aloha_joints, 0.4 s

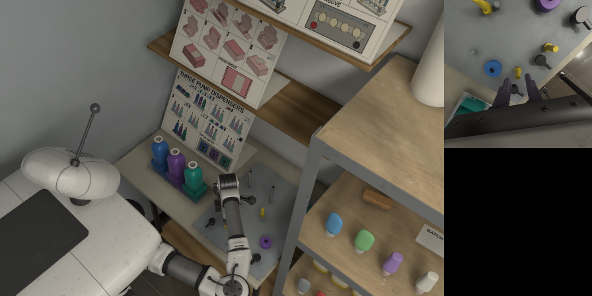R joints 84 91 -88 133 -88 90 -91, 575 -102 82, 0 0 -100, -64 -77 0, 30. Torso joints 592. Base. Camera 5 -603 1423, 46 43 -78, 67 -74 -1
[1.459, 1.594, -1.541, 2.324, -1.531, 1.574, -1.588, 0.27, 0.592, 0.000, 0.000, 0.000]

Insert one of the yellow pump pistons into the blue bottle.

[1.458, 1.587, -1.543, 2.326, -1.541, 1.578, -1.585, 0.27, 0.589, 0.000, 0.000, 0.000]
